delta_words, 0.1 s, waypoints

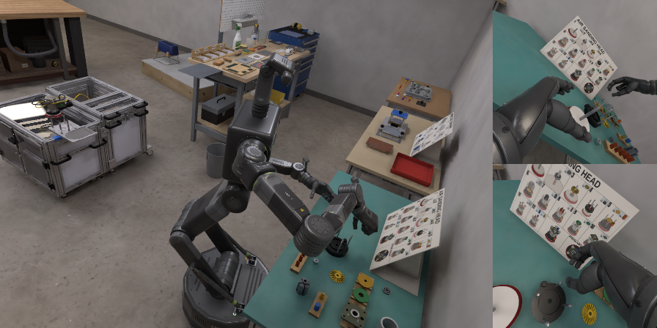R 595 869 908, 5 98 18, 96 0 -27, 26, tips 15 26 125, 24 68 125, 7 68 125, -10 40 66, -22 39 60. L 509 936 1158, -2 9 -100, -100 0 2, 96, tips 15 12 123, 21 -106 124, 4 -106 125, -13 -107 122, -28 -104 102. Base. Camera 1840, 8 56 82, 99 -14 0

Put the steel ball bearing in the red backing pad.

R right 60 near 110 tipaway 7 cw 36 tipright 5 close 1t500500499i500500500m500500500r500500499l500500500 L right 1 away 1 tipaway 0 B500500500
